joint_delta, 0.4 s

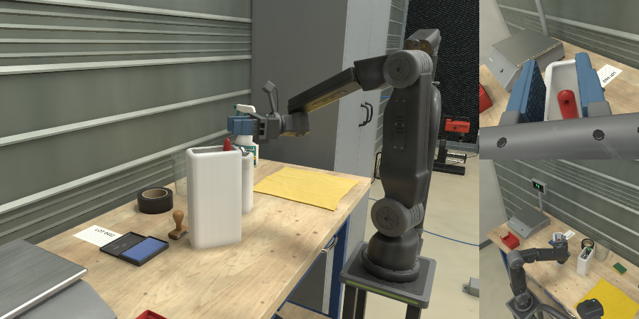R joints 19 -2 119 103 72 60, 402 56 318, 64 76 6, 76 -64 0, 32. Camera -98 863 520, 49 -82 -29, -86 -52 1

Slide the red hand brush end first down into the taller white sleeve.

R572434471444549608500
